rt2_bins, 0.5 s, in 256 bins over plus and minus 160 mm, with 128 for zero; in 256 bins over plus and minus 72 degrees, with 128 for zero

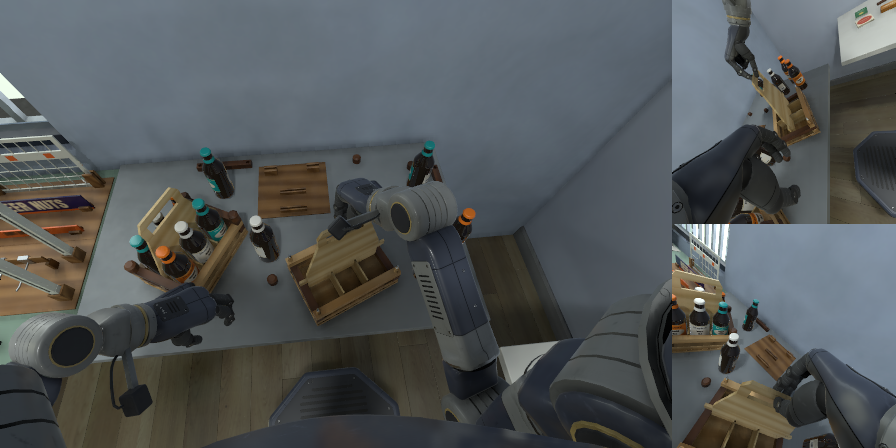R 420 -55 293, 1 18 -98, 95 30 6, 1, tips 14 36 124, 23 51 126, 5 53 124, -10 43 56, -22 42 51. L 250 203 250, -1 0 -100, -58 81 0, 41, tips 15 -19 124, 24 -75 125, 6 -74 125, -10 -40 66, -21 -39 59. Base. Head -6 60. Camera 98 -5 852, 49 -5 -87, -10 -99 0

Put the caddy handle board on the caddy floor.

0 128 128 123 128 128 128 255 128 128 128 128 128 128 128 128 128 128 128 128 128 128 128 128 128 128 128 128 128 146 128 128 128 128 128 128 128 128 128 128 128 128 128 128 128 128 128 128 128 128
